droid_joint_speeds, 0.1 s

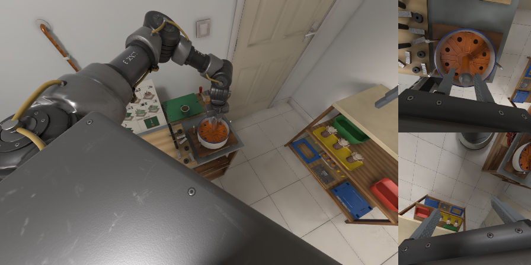R joints 131 25 -130 84 -74 38 142, 578 -290 536, 0 0 -100, 0 100 0, 110. L joints 88 22 -120 90 -59 -2 27, 532 203 190, 0 0 -100, 75 -66 0, 41. Torso joints 916. Base. Head 32 59. Camera 109 36 816, 43 27 -86, 53 -85 0

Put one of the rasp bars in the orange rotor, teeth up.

[0.01, -0.02, 0.00, -0.03, -0.03, 0.02, -0.03, 0.00, 0.40, 0.15, 0.13, 0.39, -0.26, 0.19, 0.24, 0.63, -0.011, 0.000, 0.000, 0.00, 0.00, 0.00]
